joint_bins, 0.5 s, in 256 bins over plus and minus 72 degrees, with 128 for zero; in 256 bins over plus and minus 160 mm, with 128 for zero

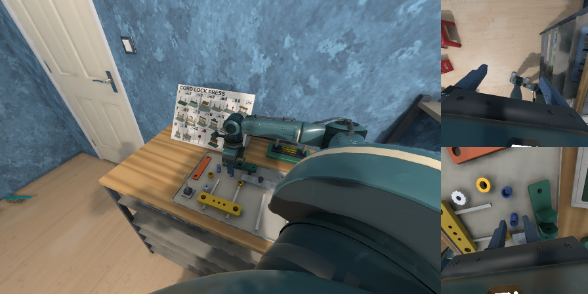R joints 42 71 -52 100 75 -85 -1, 414 -410 872, 0 0 -100, 44 -90 0, 34. L joints 98 75 -79 128 94 -99 63, 365 300 1076, 17 3 -98, 17 -99 0, 110. Torso joints 415. Base. Head -42 38. Camera 93 -58 1355, 58 -53 -62, -67 -74 0

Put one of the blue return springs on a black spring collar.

127 127 127 127 127 130 128 79 128 128 128 128 128 128 128 254 128 128 128 128 128 128
